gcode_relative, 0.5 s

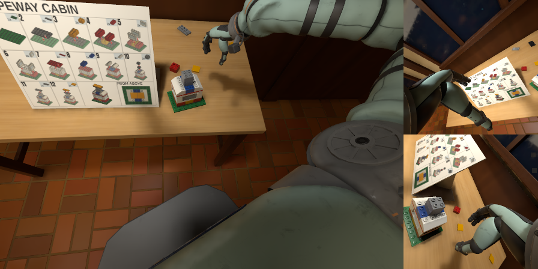R 515 -332 872, 0 0 -100, 97 25 0, 50, tips 13 8 104, 18 70 105, 4 70 105. L 467 3 1178, 0 0 -100, -100 0 0, 81, tips 13 10 103, 18 -89 104, 3 -90 105. Base. Head -30 55. Camera 161 -38 1268, 31 -29 -91, -49 -87 11

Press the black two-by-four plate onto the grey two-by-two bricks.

T1 G91 G1 X24.7 Y-86.7 Z-22.5 A0.2 B-0.2 C15.0 S50.4
T2 G91 G1 X0.4 Y0.1 Z-0.1
